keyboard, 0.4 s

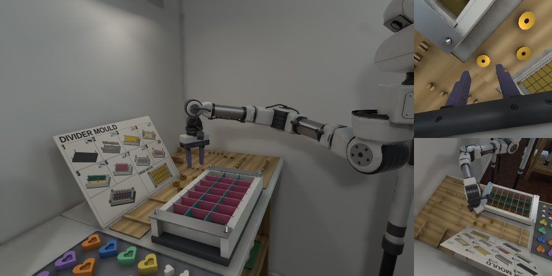R -55 317 869, 0 100 0, -85 0 -53, 44. Base. Camera 397, -1 24 97, 100 3 0

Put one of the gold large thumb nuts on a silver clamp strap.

> f17 q15
